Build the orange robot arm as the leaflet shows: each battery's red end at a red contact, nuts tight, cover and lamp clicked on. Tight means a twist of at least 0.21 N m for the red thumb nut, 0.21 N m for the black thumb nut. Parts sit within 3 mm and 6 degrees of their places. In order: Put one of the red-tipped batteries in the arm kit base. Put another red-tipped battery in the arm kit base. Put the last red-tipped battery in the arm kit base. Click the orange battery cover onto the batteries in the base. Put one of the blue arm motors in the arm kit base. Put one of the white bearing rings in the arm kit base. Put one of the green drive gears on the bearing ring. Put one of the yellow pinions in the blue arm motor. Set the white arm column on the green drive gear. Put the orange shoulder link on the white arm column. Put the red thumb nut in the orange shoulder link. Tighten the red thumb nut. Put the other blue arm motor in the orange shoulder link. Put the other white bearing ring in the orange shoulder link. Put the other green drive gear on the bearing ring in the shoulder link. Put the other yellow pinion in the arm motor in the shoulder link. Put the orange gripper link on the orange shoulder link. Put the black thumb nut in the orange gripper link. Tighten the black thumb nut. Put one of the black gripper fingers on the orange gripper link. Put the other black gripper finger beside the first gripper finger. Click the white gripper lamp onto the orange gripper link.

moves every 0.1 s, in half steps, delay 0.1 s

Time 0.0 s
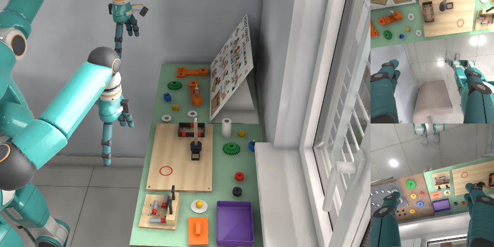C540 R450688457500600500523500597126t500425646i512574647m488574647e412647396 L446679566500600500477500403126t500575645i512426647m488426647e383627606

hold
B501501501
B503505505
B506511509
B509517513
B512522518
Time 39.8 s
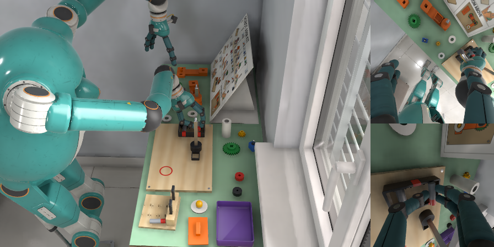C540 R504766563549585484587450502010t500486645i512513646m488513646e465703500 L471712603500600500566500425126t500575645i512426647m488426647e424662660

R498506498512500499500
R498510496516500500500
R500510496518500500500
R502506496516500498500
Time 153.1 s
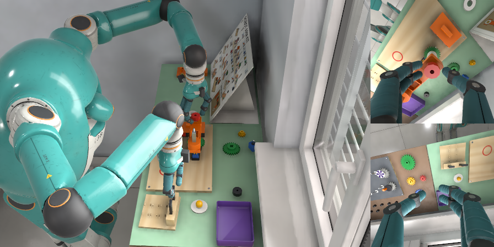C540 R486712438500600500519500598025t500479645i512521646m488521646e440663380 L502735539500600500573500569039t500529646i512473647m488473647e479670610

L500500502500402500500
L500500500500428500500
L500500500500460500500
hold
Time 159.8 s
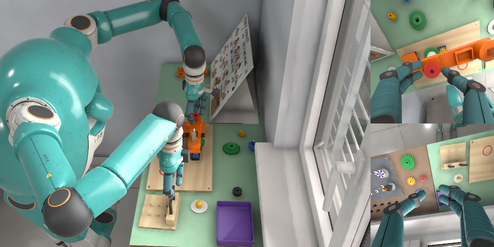C540 R486712438500600500519500598025t500479645i512521646m488521646e440663380 L501735539500600500468500405038t500528645i512473647m488473646e479670610

L502500500500388502500
L502498500500390500500
L500500500500390500500e500496498
L500500500500388500500
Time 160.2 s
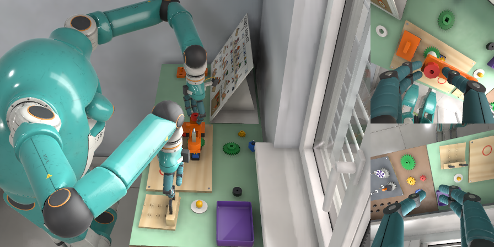C540 R486712438500600500519500598025t500479645i512521646m488521646e440663380 L502735539500600500549500413038t500528645i512473647m488473646e479670610

L500500500502388500500
L500502502500390500500
L502500502500388500500
L502500502500388500500e500496500
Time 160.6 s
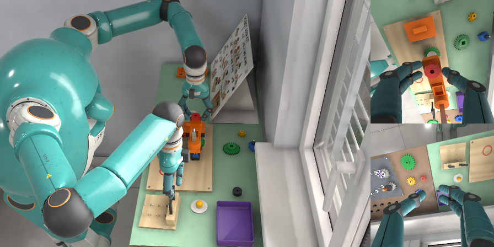C540 R486712438500600500519500598025t500479645i512521646m488521646e440663380 L502735539500600500597500477038t500528645i512473647m488473646e479670610

L500500500500388500500
L500500500500388500500
L500500500500388500500
L500500500500388502500e500498500
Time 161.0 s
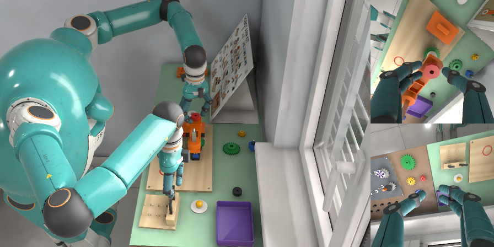C540 R486712438500600500519500598025t500479645i512521646m488521646e440663380 L502735539500600500582500557038t500528645i512473647m488473646e479670610

L498500500500394502500
L500500500500410500500
L500500500500432500500
L500500500500462500500
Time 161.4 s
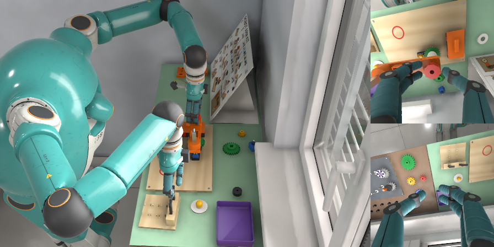C540 R486712438500600500519500598025t500479645i512521646m488521646e440663380 L502735539500600500520500598038t500528645i512473647m488473646e479670610

hold
L498500500500498500500
hold
hold
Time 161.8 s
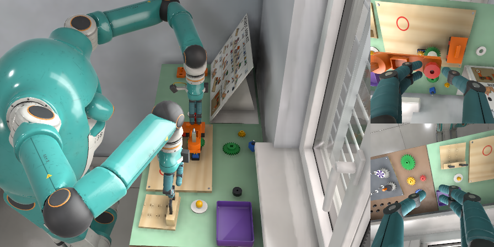C540 R486712438500600500519500598025t500479645i512521646m488521646e440663380 L502735539500600500503500600038t500528645i512473647m488473646e479670610

Lt500497500i500504500m500504500
L502500502t500489500i500512500m500511500
Lm500511500
Lt500493499i500506499m500505499
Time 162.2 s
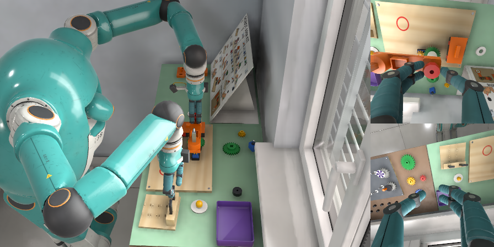C540 R486712438500600500519500598025t500479645i512521646m488521646e440663380 L502735540500600500503500600027t500523645i512478647m488478646e479670610

Lt500484493i500512495m500511496
Lt500474487i500520491m500519492
L500500500500502500500t500473487i500521491m500520492
L500500500500514500500t500472486i500523491m500523491
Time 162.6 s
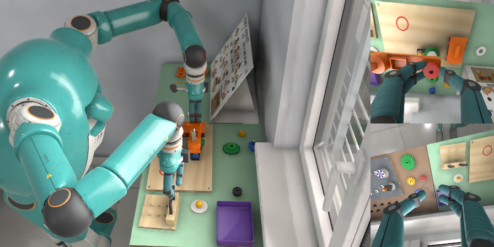C540 R486712438500600500519500598025t500479645i512521646m488521646e440663380 L502735540500600500503500600022t500520645i512480646m488481646e479670611

L500500500500532500500
L500498500500564500500i500523490
L500498500500594500500t500472486m500522491e500494498
L498498498500608500500
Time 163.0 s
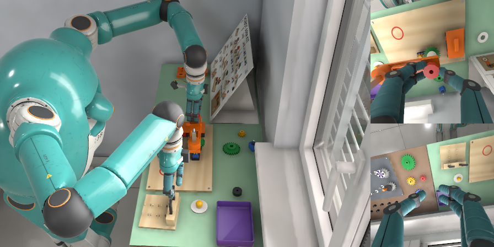C540 R486712438500600500519500598025t500479645i512521646m488521646e440663380 L502735540500600500538500593022t500520645i512481646m488481646e479670611

L498500500500612500500
L498500500500612500500
L500500500500610500500
L500500500500610500500e502494496
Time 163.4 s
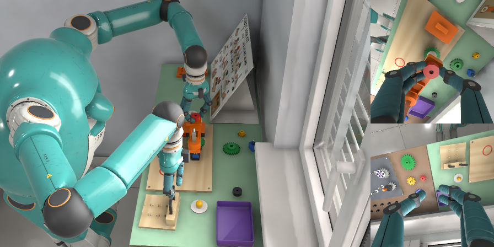C540 R486712438500600500519500598025t500479645i512521646m488521646e440663380 L502735539500600500594500535021t500520645i512481646m488481646e479670610

L498500500500612498500
L498500500500612498500
L500500502500612500500
L500500502500610500500
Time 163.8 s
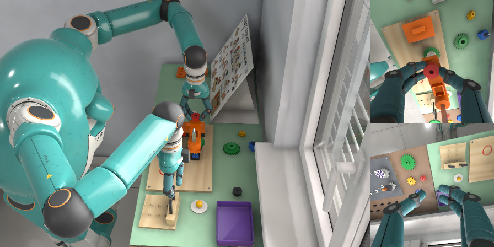C540 R486712438500600500519500598025t500479645i512521646m488521646e440663380 L502736539500600500589500455021t500520645i512481646m488481646e479670610

L500500502500612500500
L500500502500612500500e500494500
L500500502500610500500
L500498502500610498500
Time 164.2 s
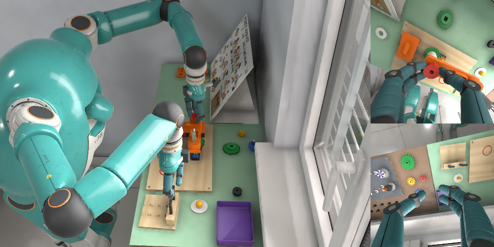C540 R486712438500600500519500598025t500479645i512521646m488521646e440663380 L502736539499600500526500403021t500520645i512481646m488481646e479670610

L498498502500610498500
L498498502500612500500
L500500502500610500500
L500498502500610500500e498494502
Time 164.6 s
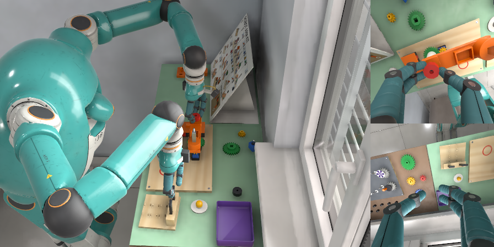C540 R486712438500600500519500598025t500479645i512521646m488521646e440663380 L501736539500600500447500415021t500520645i512481646m488481646e479670610

L500498502500612500500
L500500500500612500500
L500500500498610500500
L500498500498610500500
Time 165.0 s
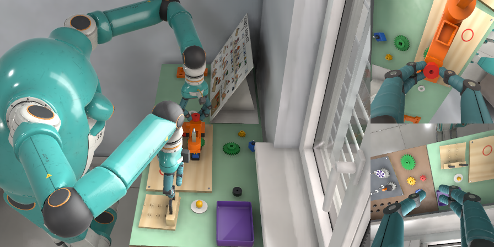C540 R486712438500600500519500598025t500479645i512521646m488521646e440663380 L501736539500600500402500482021t500520645i512481646m488481646e479670610

L500498500500612500500e500494500
L500500500500612500500
L500500500500608500500
L500500500500592500500
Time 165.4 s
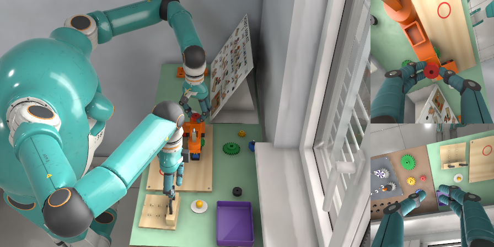C540 R486712438500600500519500598025t500479645i512521646m488521646e440663380 L501736540500600500420500560021t500520645i512481646m488481646e479669611

L500500500500572500500
L498500500500540500500
L498500500500516500500
hold
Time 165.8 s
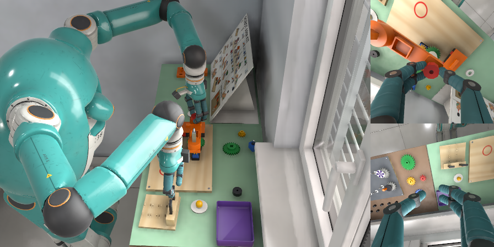C540 R486712438500600500519500598025t500479645i512521646m488521646e440663380 L502736540500600500453501588021t500520645i512481646m488481646e478670611

hold
Lt500478490i500517494m500517494
L498498500502498502500t500492497i500506498m500506498
L498498500502486502500t500501500i500499500m500499500
L500500500500468500500t500502500i500498500m500498500
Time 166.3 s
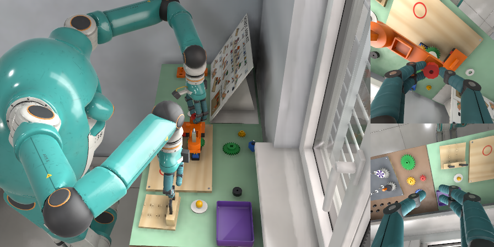C540 R486712438500600500519500598025t500479645i512521646m488521646e440663380 L501736540500600500453500588023t500520645i512480646m488480646e479670611

L498500500500434500500t500503500i500497500m500498500
L498500500500404500500t500503500i500496500m500497500e500494500
L500500498500392500500t500505500i500495500m500494500
L502500498500390500500
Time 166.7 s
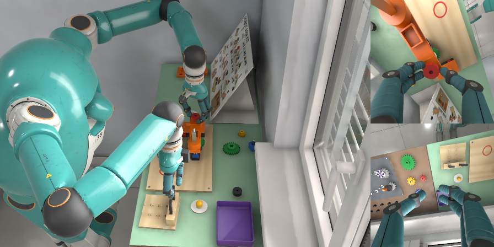C540 R486712438500600500519500598025t500479645i512521646m488521646e440663380 L501736540500600500414500550030t500524645i512476646m488477646e479669610

L500500498500388500500
L500500500500388500500m500499500
L500500500500388500500t500501500i500499500e500496500
L500500500500388500500
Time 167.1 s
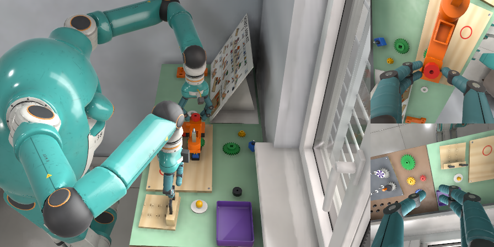C540 R486712438500600500519500598025t500479645i512521646m488521646e440663380 L501736539500600500405500470038t500528645i512473646m488473646e479670610

L500500498500388500500
L500500500500390500500
L502500500500388500500
L502500500500388500500e500496500
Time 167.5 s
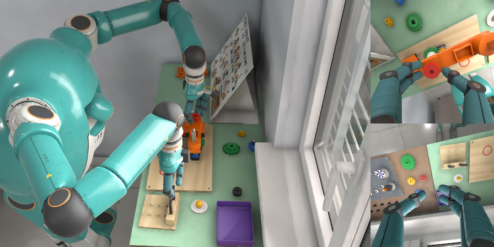C540 R486712438500600500519500598025t500479645i512521646m488521646e440663380 L501736539500600500458500409038t500528645i512473646m488473646e479670610

L500500500500388500500
L500500500500388500500
L500500500500388500500
L502500500500390500500
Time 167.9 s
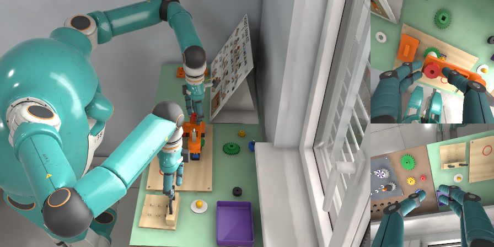C540 R486712438500600500519500598025t500479645i512521646m488521646e440663380 L502736539500600500539500408038t500528645i512473646m488473646e479670610

L502500500500388502500e502496498
L500500500500388502500
L500500500500390500500
L500498500500388500500
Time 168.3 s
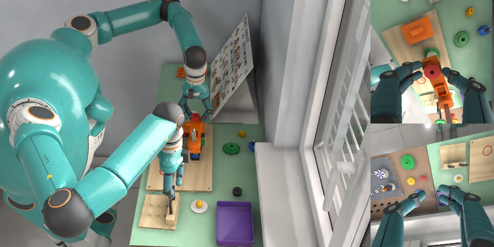C540 R486712438500600500519500598025t500479645i512521646m488521646e440663380 L502736539500600500594500467038t500528645i512473646m488473646e479670610

L500500502500388500500
L500500502502388500500e500496500
L500500502502388500500
L498500500500390500500
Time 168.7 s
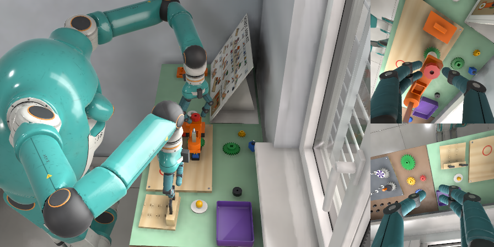C540 R486712438500600500519500598025t500479645i512521646m488521646e440663380 L502735540500600500588500548038t500528645i512473646m488473646e479670610

L498502500500388500500
L500500500500392500500e500496498
L500500500500408500500
L500500500500432500500
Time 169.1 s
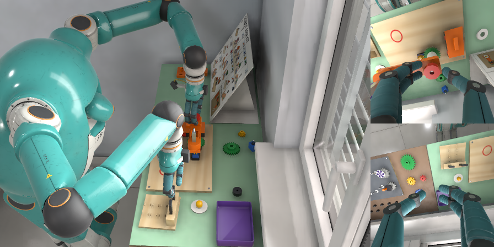C540 R486712438500600500519500598025t500479645i512521646m488521646e440663380 L502736539500600500527500596038t500528645i512473646m488473646e479670610

L500500500500462500500
hold
hold
hold
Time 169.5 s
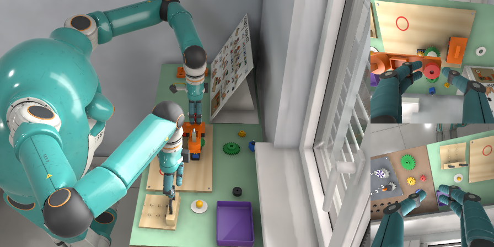C540 R486712438500600500519500598025t500479645i512521646m488521646e440663380 L502735539500600500503500600038t500528645i512473646m488473646e479670610

Lt500493500i500508500m500508500
Lt500489500i500512500m500512500
Lt500492500i500508500m500507500
Lt500494498i500505498m500505498
Lt500484493i500511495m500512495
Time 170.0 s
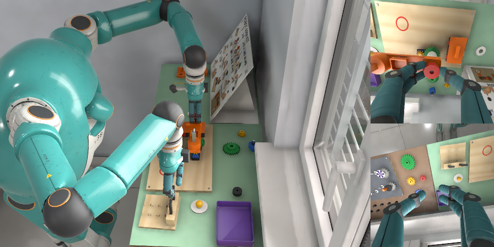C540 R486712438500600500519500598025t500479645i512521646m488521646e440663380 L502735540500600500503500600025t500522646i512480647m488480647e479670610

Lt500473487i500519492m500520492
L500500500498508500500t500473487i500520492m500521492
L500500500498520500500t500472486i500521491m500522491
L500500500500546500500
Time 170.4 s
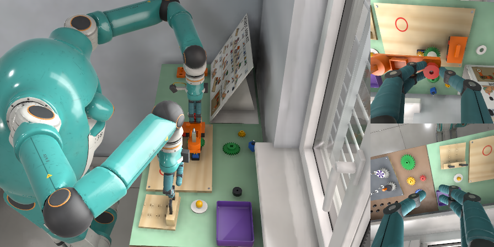C540 R486712438500600500519500598025t500479645i512521646m488521646e440663380 L502736540500600500508500600021t500520644i512481646m488481646e479670611

L500500500500582500500
L500500498500604500500i500521492
L500498498500610500500
L500498498500612500500e502492496
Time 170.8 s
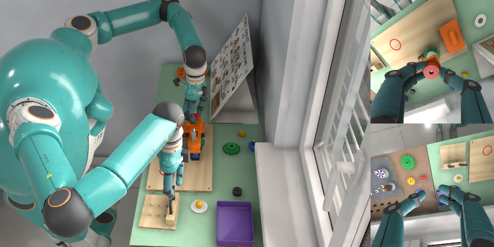C540 R486712438500600500519500598025t500479645i512521646m488521646e440663380 L502736540500600500564500577021t500520644i512482646m488481646e479670611

L498498500500612500500
L498498500500612498500
L498500500500612500500
L498500500500612500500
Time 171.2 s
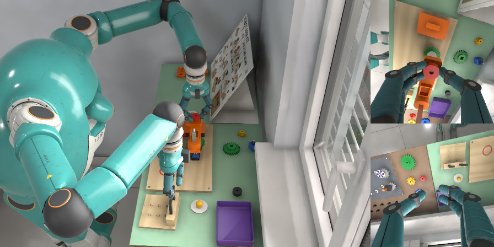C540 R486712438500600500519500598025t500479645i512521646m488521646e440663380 L502736539500600500600500505021t500520644i512482646m488481646e479670611

L498498500500612500500
L496498500500610500500e500494498
L496500500500610500500
L498498500500612498500
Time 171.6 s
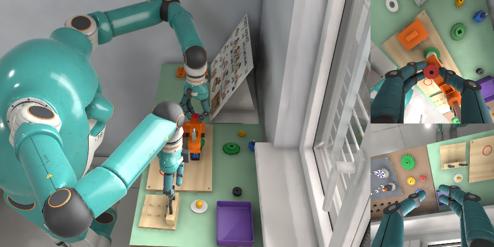C540 R486712438500600500519500598025t500479645i512521646m488521646e440663380 L502736539500600500571500430021t500520644i512482646m488481646e479670610

L498498500500612500500
L498498500500610500500
L498498500500612500500e500494502
L498498502500612500500t500475488i500519492m500520492
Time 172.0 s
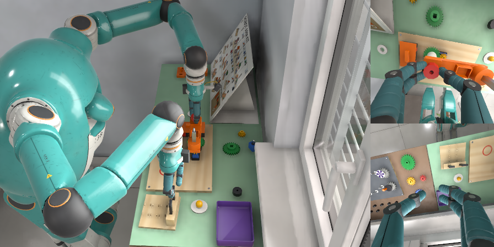C540 R486712438500600500519500598025t500479645i512521646m488521646e440663380 L502736539500600500496500400021t500520644i512482646m488481646e479670610

L498498502500612500500t500481492i500515495m500515495
L498498502498612500500t500479491m500516494
L498498502498612500500t500476489i500518493m500519493
L500500502500612500500t500474488i500521492m500521492e500494500
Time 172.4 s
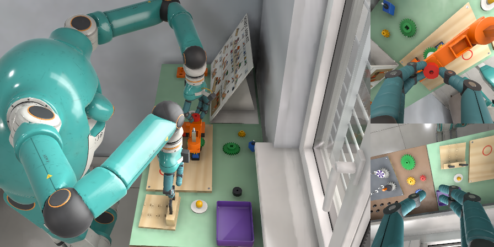C540 R486712438500600500519500598025t500479645i512521646m488521646e440663380 L501736539500600500423500436022t500520644i512481646m488481646e479670610

L500500502500610500500t500475488i500520492
L500498502500612500500t500481492i500515494m500516494
L500500502500610500500i500515495
L500500500500610500500t500479491i500516494
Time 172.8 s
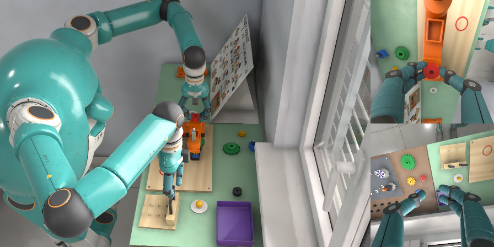C540 R486712438500600500519500598025t500479645i512521646m488521646e440663380 L501736539500600500401500513021t500520644i512481646m488481646e479670610

L500500500500612500500t500481492i500515494e500496500
L502500500500602500500
L502498500500584500500
L500498500500556500500t500479491i500516494
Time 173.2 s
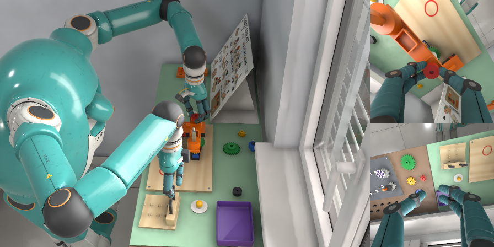C540 R486712438500600500519500598025t500479645i512521646m488521646e440663380 L501736540500600500439500579022t500520644i512482646m488481646e479669610

L500500500500526500500t500480492i500514495m500515495
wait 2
Lt500485494i500511496m500512496
L500498500t500495499i500504499m500504499
L500498500500490500500t500501500i500499500m500499500
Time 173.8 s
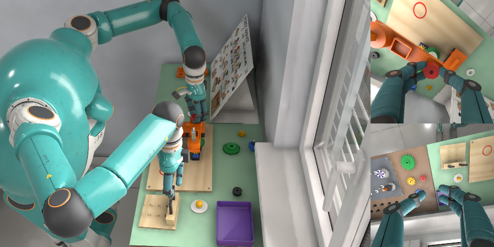C540 R486712438500600500519500598025t500479645i512521646m488521646e440663380 L501736540500600500454500589022t500520644i512481646m488481646e479670611

L500500500500478500500t500502500i500498500m500498500
L500500500500454500500t500503500i500497500m500497500
L500500500500432500500t500503500i500496500m500496500
L500500500500424500500t500506500i500493500m500494500e500494500
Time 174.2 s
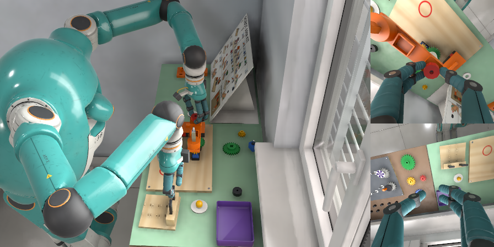C540 R486712438500600500519500598025t500479645i512521646m488521646e440663380 L501736539500600500438500579028t500523645i512479646m488478646e479670611

L498500500500424500500t500504500i500495500
L498498500500436500500m500497500
L500500500500452502500
L500502500500474502500
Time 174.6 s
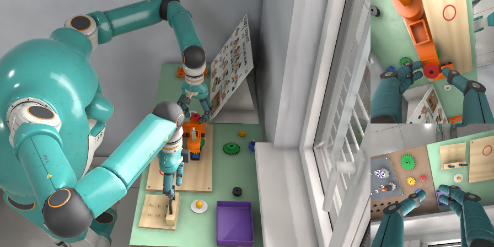C540 R486712438500600500519500598025t500479645i512521646m488521646e440663380 L501736539500600500407500536038t500528645i512473646m488473647e479669611

L500502500500492500500
hold
hold
Lt500492500i500508500m500508500
